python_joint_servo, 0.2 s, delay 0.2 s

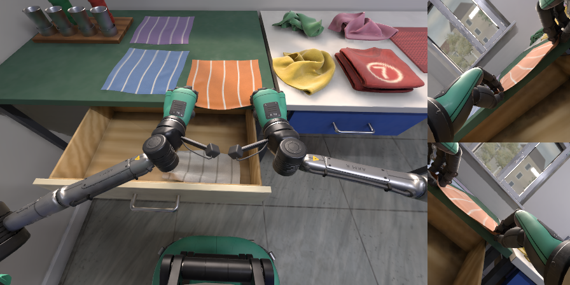R joints 62 54 -81 127 -30 -67 85, 558 -103 789, 71 -1 -70, 69 18 70, 0, tips 14 44 124, 22 54 127, 3 54 127, -12 47 122, -27 49 109. L joints 38 44 -56 126 -33 -61 69, 558 86 786, 70 0 -71, -70 17 -69, 0, tips 16 -43 122, 21 -57 125, 4 -58 125, -12 -53 122, -28 -55 109. Torso joints 134. Base. Camera 197 4 1152, 52 3 -85, 4 -100 -1
right.servo_j([1.090, 0.941, -1.418, 2.221, -0.529, -1.165, 1.492])
right.gripper.move(0.000)
right.move_thumb(0.014, 0.044, 0.124)
right.move_index(0.022, 0.054, 0.127)
right.move_middle(0.003, 0.054, 0.127)
right.move_ring(-0.012, 0.047, 0.122)
right.move_little(-0.027, 0.049, 0.109)
left.servo_j([0.668, 0.760, -0.984, 2.197, -0.578, -1.057, 1.206])
left.gripper.move(0.000)
left.move_thumb(0.016, -0.043, 0.122)
left.move_index(0.021, -0.057, 0.125)
left.move_middle(0.004, -0.058, 0.125)
left.move_ring(-0.012, -0.053, 0.122)
left.move_little(-0.028, -0.055, 0.109)
torso.move(0.134)
base.move(0.000, 0.000, 0.000)

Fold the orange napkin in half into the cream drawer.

right.servo_j([1.093, 0.949, -1.412, 2.236, -0.508, -1.173, 1.480])
right.move_thumb(0.018, 0.067, 0.114)
right.move_index(0.020, 0.038, 0.121)
right.move_middle(0.004, 0.042, 0.122)
left.servo_j([0.672, 0.761, -0.979, 2.217, -0.561, -1.072, 1.188])
left.move_thumb(0.018, -0.059, 0.116)
left.move_index(0.021, -0.047, 0.121)
left.move_middle(0.005, -0.052, 0.123)
left.move_little(-0.027, -0.055, 0.109)
